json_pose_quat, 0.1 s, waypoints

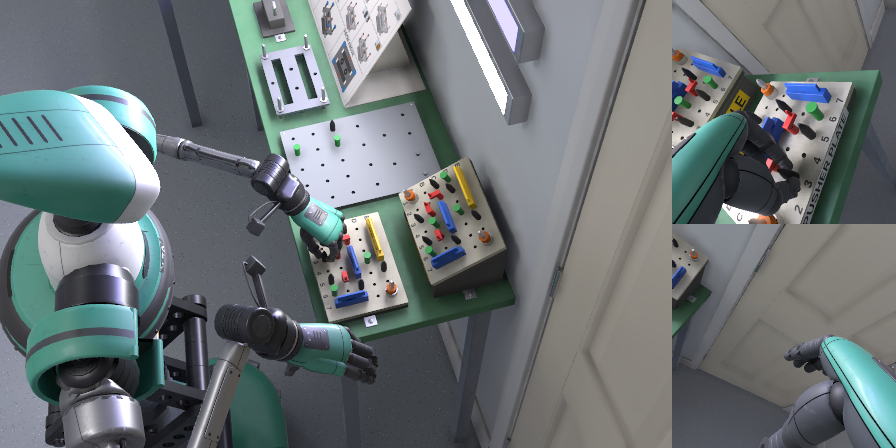R 350 -225 340, 0 0 -100, 100 0 0, 96, tips 15 -12 123, 21 106 124, 4 106 125, -13 107 122, -28 104 102. L 376 156 27, 1 -2 -100, -83 55 -2, 1, tips 16 -35 124, 16 -58 125, 7 -44 65, -10 -42 58, -22 -41 53. Base. Camera 336 -831 1652, 4 55 -84, 99 -14 -4
{"right": {"position": [0.350, -0.225, 0.340], "rotation": [0.001, 0.707, 0.707, 0.000], "gripper": 0.096, "thumb": [0.015, -0.012, 0.123], "index": [0.021, 0.106, 0.124], "middle": [0.004, 0.106, 0.125], "ring": [-0.013, 0.107, 0.122], "little": [-0.028, 0.104, 0.102]}, "left": {"position": [0.376, 0.156, 0.027], "rotation": [0.002, -0.473, 0.881, -0.012], "gripper": 0.001, "thumb": [0.016, -0.035, 0.124], "index": [0.016, -0.058, 0.125], "middle": [0.007, -0.044, 0.065], "ring": [-0.010, -0.042, 0.058], "little": [-0.022, -0.041, 0.053]}, "base": [0.000, 0.000, 0.000]}

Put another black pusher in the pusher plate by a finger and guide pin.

{"right": {"position": [0.350, -0.224, 0.340], "rotation": [0.000, 0.707, 0.707, 0.000]}, "left": {"rotation": [0.002, -0.466, 0.885, -0.012], "gripper": 0.000, "thumb": [0.016, -0.036, 0.124], "index": [0.016, -0.059, 0.126], "ring": [-0.010, -0.041, 0.058], "little": [-0.021, -0.041, 0.053]}}
